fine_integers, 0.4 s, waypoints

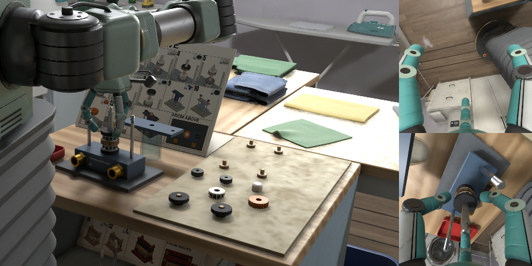R 516 -139 975, 0 0 -100, -92 38 0, 56, tips 0 -36 147, 31 18 147, -31 18 147. L 360 276 1176, 0 0 -100, 0 -100 0, 142, tips 0 82 147, 71 -41 147, -71 -41 147. Base. Camera -762 -519 1429, 94 12 -33, 15 -99 7
51552,-13945,97483,17476,-26101,24,5621,0,-3611,14658,3129,1835,14654,-3095,1824,14674,35999,27566,117571,31403,3,-33,14210,0,8201,14657,7109,-4105,14653,-7110,-4104,14652,0,0,0

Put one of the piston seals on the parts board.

51575,-13878,97164,17476,-26107,25,5398,0,-3405,14659,2967,1735,14654,-2898,1682,14675,35996,27563,117573,31401,3,-35,14210,0,8202,14656,7110,-4106,14652,-7111,-4104,14652,5,18,3
